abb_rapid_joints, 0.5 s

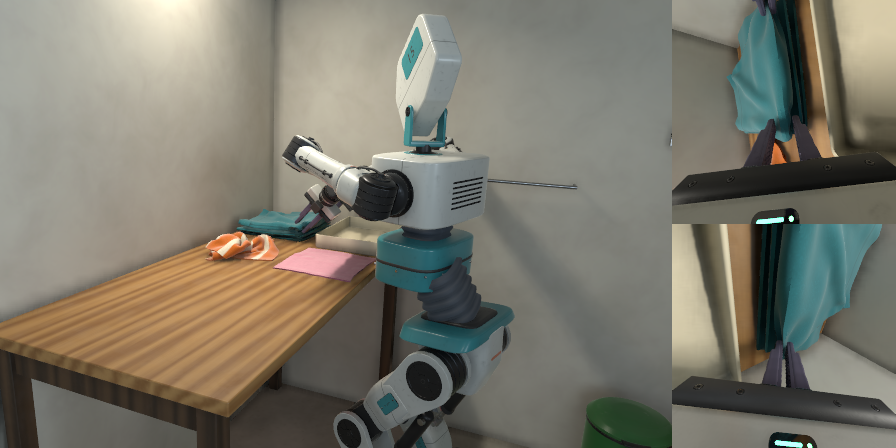R joints 109 49 -125 95 -128 44 -32, 675 -314 864, 73 -7 -68, 67 23 70, 7. L joints 105 -8 -117 78 -121 62 24, 607 -106 863, 73 -6 -68, -68 -23 -70, 32. Torso joints 262. Base. Camera -620 1186 1290, 62 -75 -23, -76 -64 4
T_ROB_R: MoveAbsJ [108.6,48.6,-124.8,94.8,-128.2,43.7,-31.7], vmax, fine, tool0;
T_ROB_R: g_MoveTo 6.8;
T_ROB_L: MoveAbsJ [104.7,-8.3,-116.6,78.4,-120.5,62.2,24.3], vmax, fine, tool0;
T_ROB_L: g_MoveTo 31.9;
Set_torso [262.0];
Set_base [0.0,0.0,0.0];

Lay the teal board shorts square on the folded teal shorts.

T_ROB_R: MoveAbsJ [110.4,47.4,-121.9,94.9,-119.9,51.7,-38.8], vmax, fine, tool0;
T_ROB_R: g_MoveTo 31.9;
T_ROB_L: MoveAbsJ [106.7,-4.5,-113.0,81.3,-114.6,61.3,20.0], vmax, fine, tool0;
Set_base [-0.2,0.0,0.0];
